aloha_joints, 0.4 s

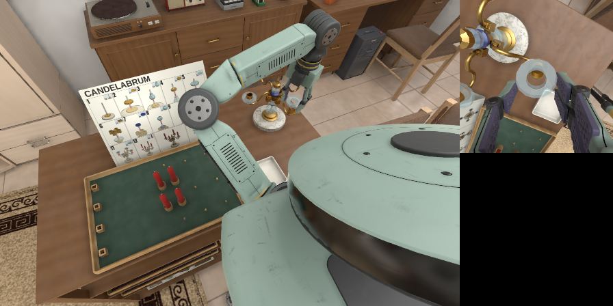R joints -33 119 64 105 56 105 -23, 577 -193 224, 3 1 -100, -87 -50 -3, 54. Torso joints 615. Base. Camera 112 205 763, 52 -19 -83, -33 -94 2
[-0.580, 2.074, 1.114, 1.832, 0.979, 1.829, -0.397, 0.45, 0.615, 0.000, 0.000, 0.000]

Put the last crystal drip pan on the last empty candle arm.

[-0.582, 2.051, 1.138, 1.873, 1.001, 1.792, -0.411, 0.40, 0.615, 0.000, 0.000, 0.000]
